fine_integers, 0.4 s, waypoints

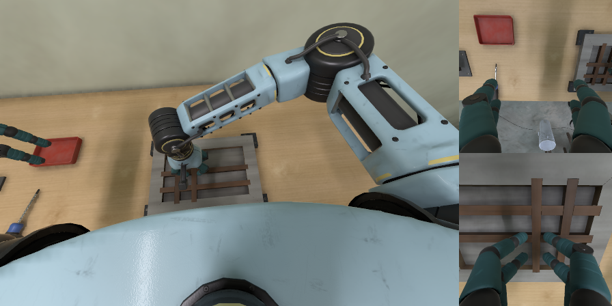R 295 92 61, 2 0 -100, -1 100 0, 23, tips 19 -19 131, 19 20 131, -19 19 131, -19 -20 131. L 286 418 258, 0 0 -100, 0 -100 0, 112, tips 19 66 131, 19 -66 131, -19 -66 131, -19 66 131. Base. Head -6 66. Camera 111 -4 561, 40 -4 -91, -10 -100 0
29511,9207,6077,-104,31238,-12,2294,1869,-1947,13109,1857,1967,13087,-1857,1939,13071,-1857,-2008,13099,28629,41828,25827,31399,-1,-30,11170,1858,6607,13106,1857,-6616,13100,-1857,-6615,13100,-1857,6607,13104,0,0,0,-982,11503

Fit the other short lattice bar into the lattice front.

29401,9246,10006,-113,31250,-35,2290,1869,-1939,13035,1857,1937,13086,-1857,1931,13067,-1857,-1968,13080,28634,41827,25822,31410,0,-15,11170,1858,6607,13106,1857,-6616,13100,-1857,-6615,13101,-1857,6607,13104,-7,-2,0,-953,11494
